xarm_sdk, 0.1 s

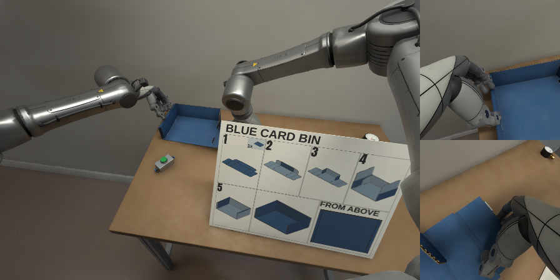R 629 -197 881, 18 30 -94, 5 -95 -30, 31, tips 14 19 122, 16 84 124, 7 47 81, -11 44 71. L 756 71 921, -17 -43 -89, -97 23 8, 45, tips 14 -20 134, 25 -82 135, 7 -81 135, -11 -81 131. Base. Head -9 47. Camera 134 -13 1406, 67 -10 -73, -15 -99 0
right.set_servo_cartesian([629.0, -197.1, 881.0, -162.3, -10.8, -0.7])
right.set_gripper_position(252)
right.move_thumb(14.4, 18.7, 122.4)
right.move_index(16.1, 84.5, 123.6)
right.move_middle(6.7, 46.8, 80.7)
right.move_ring(-10.8, 43.7, 71.3)
left.set_servo_cartesian([755.9, 70.8, 920.6, 175.0, -27.2, -101.3])
left.set_gripper_position(372)
left.move_thumb(13.6, -19.9, 133.8)
left.move_index(24.7, -81.8, 135.1)
left.move_middle(6.7, -81.0, 135.2)
left.move_ring(-11.0, -81.4, 131.4)
base.move(0.0, 0.0, 0.0)
head.move(-8.6, 47.0)

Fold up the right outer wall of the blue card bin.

right.set_servo_cartesian([640.6, -169.4, 924.1, -164.2, -15.1, -0.3])
right.set_gripper_position(243)
right.move_thumb(14.5, 19.3, 122.2)
right.move_index(16.5, 82.2, 123.3)
right.move_middle(6.8, 46.8, 80.7)
right.move_ring(-10.7, 43.7, 71.4)
left.set_servo_cartesian([753.2, 65.4, 914.0, 175.6, -24.0, -101.6])
left.set_gripper_position(392)
left.move_thumb(13.7, -18.6, 133.9)
left.move_index(24.2, -84.5, 135.3)
left.move_middle(6.6, -80.9, 135.3)
left.move_ring(-11.0, -80.8, 131.4)
base.move(0.0, 0.1, 0.0)
